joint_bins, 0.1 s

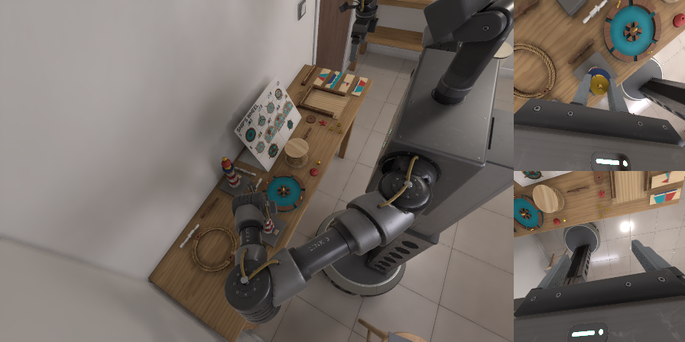R joints 157 53 -126 138 -77 40 167, 340 -348 504, 0 0 -100, 0 -100 0, 110. L joints 87 62 -107 123 -54 -13 -90, 441 311 215, 20 -28 -94, -82 -57 0, 30. Torso joints 884. Base. Camera 166 597 1118, 36 -41 -84, -87 -48 -14

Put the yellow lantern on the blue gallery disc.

128 128 128 128 128 128 128 255 127 128 128 128 129 127 127 44 128 128 128 128
